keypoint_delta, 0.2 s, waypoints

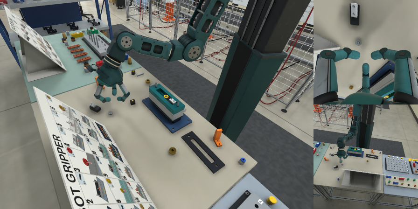R -158 477 540, 0 100 0, 80 -1 60, 30, tips 0 -24 136, 19 11 136, -21 12 137. Base. Camera 551, 2 68 73, 100 -4 0

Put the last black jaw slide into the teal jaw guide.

R421522504500500508498501495t500500501i500500500m500500500 B499500500
